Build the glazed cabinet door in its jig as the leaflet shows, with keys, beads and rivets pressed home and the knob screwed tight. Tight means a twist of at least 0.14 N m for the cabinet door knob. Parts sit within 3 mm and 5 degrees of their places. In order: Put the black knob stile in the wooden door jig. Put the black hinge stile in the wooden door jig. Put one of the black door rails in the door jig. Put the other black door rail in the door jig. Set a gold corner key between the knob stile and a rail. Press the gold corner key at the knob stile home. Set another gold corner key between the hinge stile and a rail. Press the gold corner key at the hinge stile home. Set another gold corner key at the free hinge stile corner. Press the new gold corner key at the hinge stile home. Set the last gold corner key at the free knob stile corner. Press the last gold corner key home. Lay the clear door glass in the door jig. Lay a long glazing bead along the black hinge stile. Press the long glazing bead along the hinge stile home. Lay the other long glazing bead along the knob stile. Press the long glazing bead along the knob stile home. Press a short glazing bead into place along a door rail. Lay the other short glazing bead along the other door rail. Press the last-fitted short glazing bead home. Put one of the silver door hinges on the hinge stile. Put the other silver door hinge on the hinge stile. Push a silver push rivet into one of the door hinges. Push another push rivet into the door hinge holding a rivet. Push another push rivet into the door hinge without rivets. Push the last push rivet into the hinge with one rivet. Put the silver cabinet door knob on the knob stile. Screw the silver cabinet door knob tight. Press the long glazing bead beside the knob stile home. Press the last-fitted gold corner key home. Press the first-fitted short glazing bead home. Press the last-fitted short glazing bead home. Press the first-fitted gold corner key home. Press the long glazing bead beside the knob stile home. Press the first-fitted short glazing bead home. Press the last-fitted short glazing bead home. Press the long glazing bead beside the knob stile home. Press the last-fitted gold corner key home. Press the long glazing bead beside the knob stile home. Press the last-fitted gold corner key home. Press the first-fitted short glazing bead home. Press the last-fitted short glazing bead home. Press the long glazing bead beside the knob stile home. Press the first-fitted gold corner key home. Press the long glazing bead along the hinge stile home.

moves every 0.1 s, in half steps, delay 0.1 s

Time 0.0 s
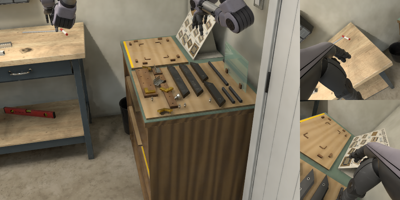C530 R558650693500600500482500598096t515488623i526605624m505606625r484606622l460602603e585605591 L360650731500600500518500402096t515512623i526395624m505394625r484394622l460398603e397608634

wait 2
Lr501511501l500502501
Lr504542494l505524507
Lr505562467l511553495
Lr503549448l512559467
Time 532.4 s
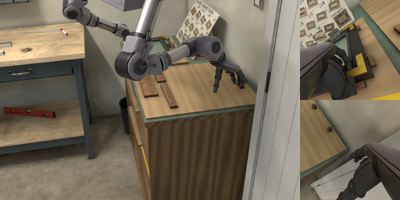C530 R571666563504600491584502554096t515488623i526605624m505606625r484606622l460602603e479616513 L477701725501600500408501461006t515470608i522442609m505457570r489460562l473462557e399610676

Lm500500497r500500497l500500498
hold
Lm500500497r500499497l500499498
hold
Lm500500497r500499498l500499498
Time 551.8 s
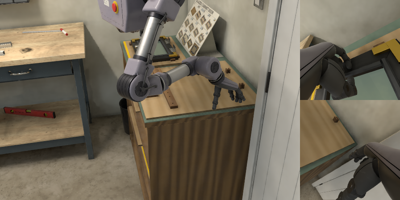C530 R571686563504600491584502554096t515488623i526605624m505606625r484606622l460602603e479637513 L490701796500600500542500409007t515469608i522438609m505456574r489460566l473462559e457639705

Lt500498500i499504500
Lt500498500i499504500
Lt500498500i499504500
Lt500497500i499504501
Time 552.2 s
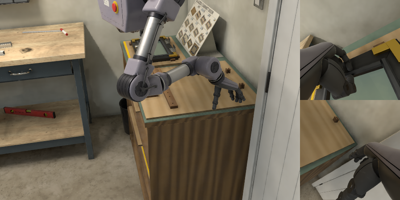C530 R571686563504600491584502554096t515488623i526605624m505606625r484606622l460602603e479637513 L490701796500600500542500409002t515466608i522443609m505456574r489460566l473462559e457639705

Lt500501500i500500501
L500502498t501498498i500502498m500500499r500500499
Lt501497498m500500497r500500497l500500498
Lt501496499i500504498
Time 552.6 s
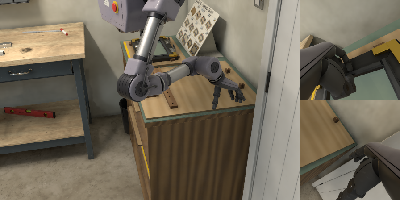C530 R571686563504600491584502554096t515488623i526605624m505606625r484606622l460602603e479637513 L490701797500600500542500409000t515465608i522444610m505456573r489460565l473462559e457639705

Lm500500497r500500497l500500497
Lm500500497r500500497
Lm500500497l500500498
Lm500500497r500499498l500499498
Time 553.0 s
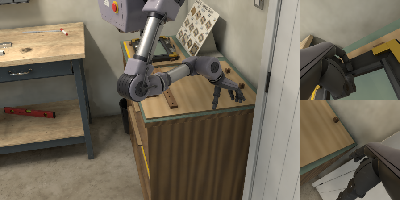C530 R571686563504600491584502554096t515488623i526605624m505606625r484606622l460602603e479637513 L490701796500600500542500409000t515465608i522444610m505456569r489460561l473462556e457639705

hold
hold
hold
L500498500
hold
L500496500
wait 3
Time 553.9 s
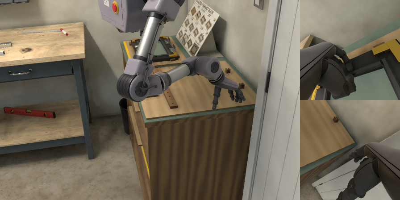C530 R571686563504600491584502554096t515488623i526605624m505606625r484606622l460602603e479637513 L490701796500600500542500409000t515465609i522443610m505456567r488459560l473461554e457639705

Lt500499499i500502499
Lt500500499i500499500
Lt500501500
hold
Lt500502500i500498500
Lt500504500i500496500m500500503r500501502l500501502
Lt500507500i501493500m500500505r500501504l500501504
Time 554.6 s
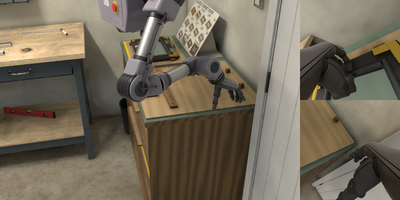C530 R571686563504600491584502554096t515488623i526605624m505606625r484606622l460602603e479636513 L490701796500600500542500409002t515466609i522442610m505456567r488459560l473461554e457639705

Li501493500m500500505r500501505
Li500496499m500500504l500500503
Lr500500502
Lm500500502
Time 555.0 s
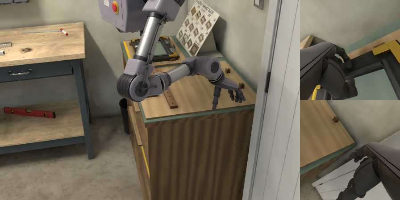C530 R571686563504600491584502554096t515488623i526605624m505606625r484606622l460602603e479637513 L490701796500600500542500409012t515472609i523435610m505457573r489460565l473462559e457639705

Lr500500501
L500488498
L498466498
L488450499503506506500t500502500i500498500
L472444499508512513500
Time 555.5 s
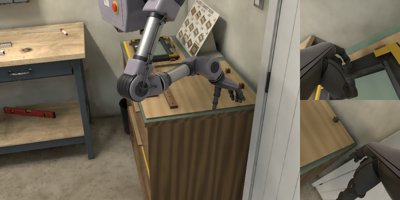C530 R571686563504600491584502554096t515488623i526605624m505606625r484606622l460602603e479637513 L490696796500600501542501409013t515473609i523434609m505457574r489460566l473462559e455638705

L450458502508514513500
L427478510503508506500
L420500519495500494500
L432518520493494489500
